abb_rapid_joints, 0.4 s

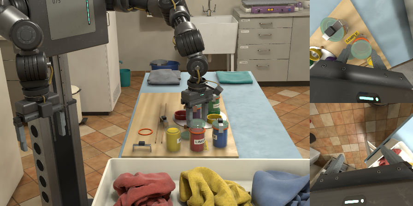R joints -59 139 30 105 -47 12 147, 500 -397 1067, 0 0 -100, 0 100 0, 110. L joints 89 1 -121 49 -64 19 -48, 643 123 977, 0 0 -100, -19 -98 0, 59. Torso joints 886. Base. Camera 1370 -865 1522, -64 68 -36, 74 68 -4
T_ROB_R: MoveAbsJ [-59.5,139.0,30.1,105.4,-47.5,12.4,147.1], vmax, fine, tool0;
T_ROB_R: g_MoveTo 110.0;
T_ROB_L: MoveAbsJ [88.5,0.8,-121.4,49.3,-64.2,18.6,-47.6], vmax, fine, tool0;
T_ROB_L: g_MoveTo 58.7;
Set_torso [885.6];
Set_base [0.0,0.0,0.0];

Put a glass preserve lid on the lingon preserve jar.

T_ROB_L: MoveAbsJ [87.2,0.2,-122.1,47.6,-63.3,18.7,-48.1], vmax, fine, tool0;
T_ROB_L: g_MoveTo 48.9;
Set_base [0.1,0.0,0.0];
